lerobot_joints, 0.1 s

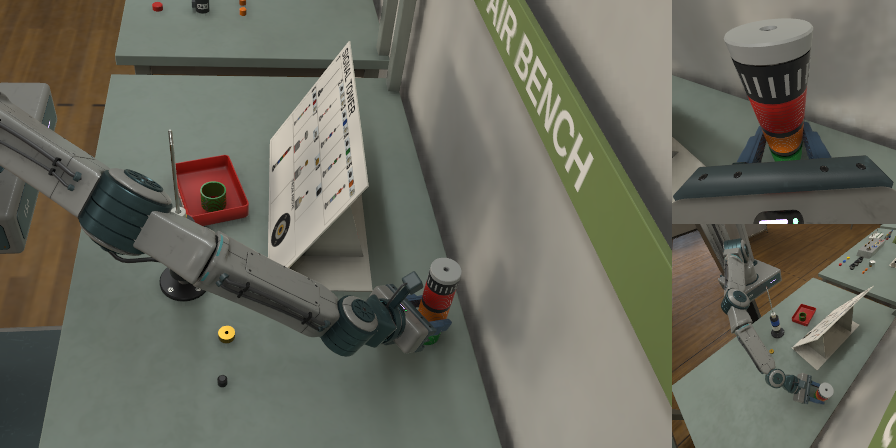R joints 42 94 45 39 25 35 -101, 831 -224 58, 76 43 -49, 49 -87 -1, 49. Torso joints 605. Base. Camera 498 -909 1000, 15 68 -72, 99 -12 9
{"j1.pos": 41.8, "j2.pos": 94.2, "j3.pos": 45.5, "j4.pos": 38.9, "j5.pos": 25.4, "j6.pos": 34.9, "j7.pos": -100.5, "grip.pos": 45, "t1.pos": 604.9, "forward.pos": 0.0, "left.pos": 0.0, "turn_left.pos": 0.0}

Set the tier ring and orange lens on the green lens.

{"j1.pos": 41.3, "j2.pos": 94.4, "j3.pos": 44.7, "j4.pos": 38.3, "j5.pos": 25.1, "j6.pos": 35.0, "j7.pos": -99.8, "grip.pos": 35, "t1.pos": 604.6, "forward.pos": 0.0, "left.pos": 0.0, "turn_left.pos": 0.0}
